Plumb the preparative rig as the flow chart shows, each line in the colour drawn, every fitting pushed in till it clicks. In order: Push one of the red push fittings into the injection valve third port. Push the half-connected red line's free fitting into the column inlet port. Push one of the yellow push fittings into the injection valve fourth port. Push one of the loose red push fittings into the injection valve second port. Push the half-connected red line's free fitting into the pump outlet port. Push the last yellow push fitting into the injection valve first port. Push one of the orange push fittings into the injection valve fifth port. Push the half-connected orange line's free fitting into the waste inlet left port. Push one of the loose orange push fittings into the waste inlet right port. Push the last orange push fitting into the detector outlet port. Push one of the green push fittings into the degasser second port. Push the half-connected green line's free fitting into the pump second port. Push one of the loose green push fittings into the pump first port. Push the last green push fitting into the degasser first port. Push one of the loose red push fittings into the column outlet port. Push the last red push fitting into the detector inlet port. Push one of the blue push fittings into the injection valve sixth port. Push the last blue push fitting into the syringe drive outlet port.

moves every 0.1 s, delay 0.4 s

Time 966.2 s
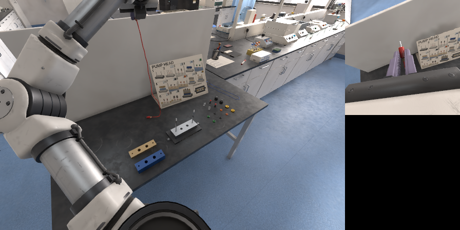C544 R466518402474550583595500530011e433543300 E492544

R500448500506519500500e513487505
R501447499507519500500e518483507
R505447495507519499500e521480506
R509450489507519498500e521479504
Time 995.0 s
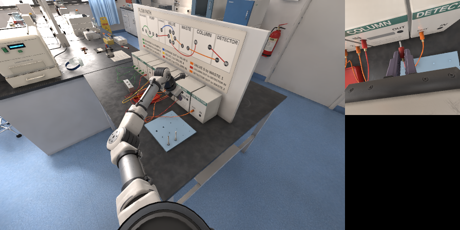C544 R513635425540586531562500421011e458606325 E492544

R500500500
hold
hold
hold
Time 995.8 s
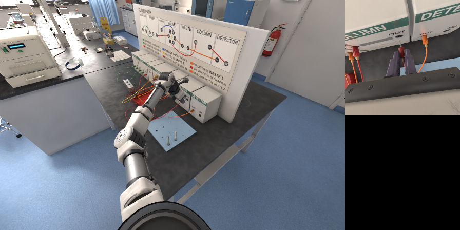C544 R516640427540586531562500421011e461607326 E492544

hold
R503500502
R505500504
R506500505
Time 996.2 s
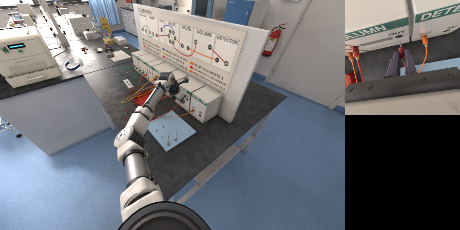C544 R516640427540586531562500421011e461607326 E492544

R505500505
R506500505
R507500505
R507500506
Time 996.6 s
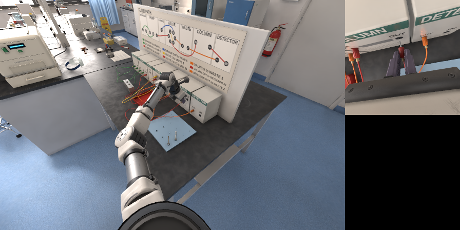C544 R517640428540586531561500421011e463606327 E492544

R507500506
R508500507
R509500508
hold
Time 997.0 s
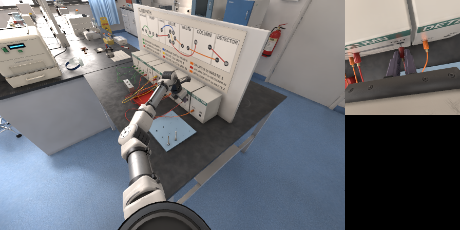C544 R519640430540587530561500421011e466605329 E492544

hold
R503500503
R501500501
R501500501
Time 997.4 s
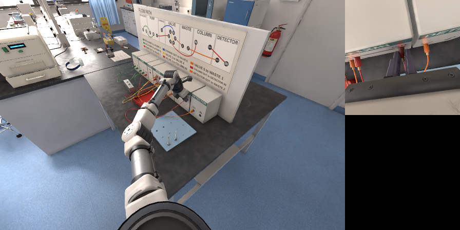C544 R521640431539587529561499421011e468604330 E492544

hold
hold
R502499501500500500515
hold
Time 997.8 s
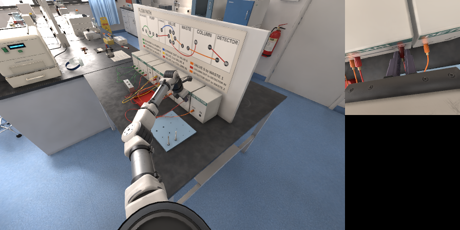C544 R520640431539587530561500421011e467604329 E492544

hold
hold
R501500501
hold
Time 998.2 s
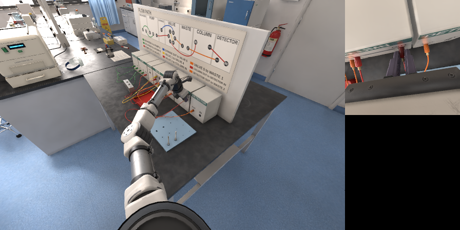C544 R520640431539587530561500421011e467604329 E492544

R497495498
R493486495
R484479489500499500500
R474480482500497500500
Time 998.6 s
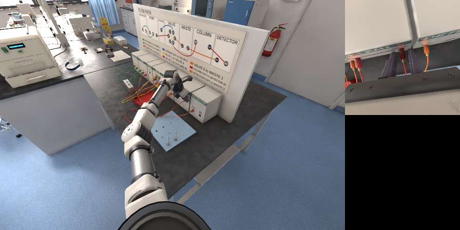C544 R521640431539587530561500421026e467604329 E492544

R462485478499495501500e464503481
R453490478499494501500e462503478
R447493479498493502500
R445496479498492502500
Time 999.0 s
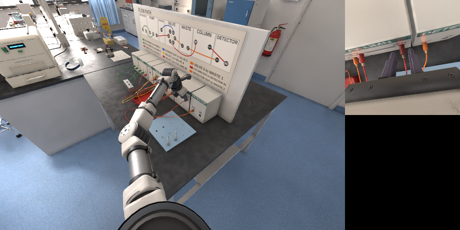C544 R516634428539587531562500422026e461604327 E492544

R444496480498491501500
R444496482498492501500e472502477
R444494483498492501500e474498478
R444494482497492502500e477498478
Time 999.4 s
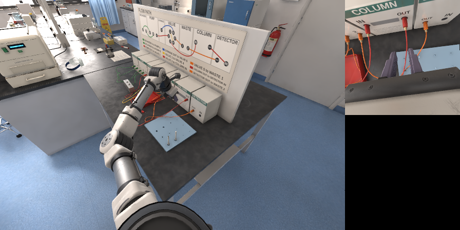C544 R497630419534588533569501428026e446606317 E492544

R444494481498491502500e478498478
R445495481498492502500e479498477
R445494481498492501500e481497479
R445494481498492501500e483496480
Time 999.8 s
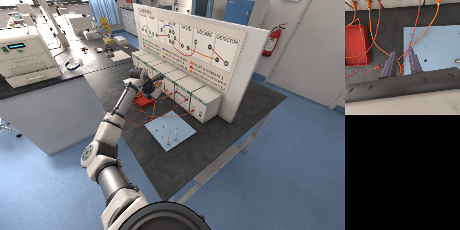C544 R474628411529589535578500437026e435607307 E492544

R445494482498491501500e484495480
R445495482497491501500e485492482
R448495483498492501500
R453495485498493501500
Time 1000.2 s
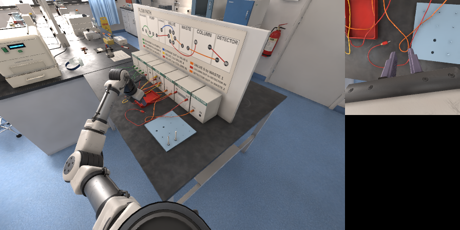C544 R452626403523591536584500446026e427606298 E492544

R460496487498494501500
R468497489499495501500
R478498492499497501500
R490499497
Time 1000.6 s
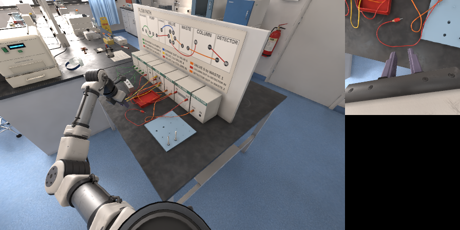C544 R430623396517592536590500457026e422603291 E492544

hold
R500500500
hold
R500500500e496492497
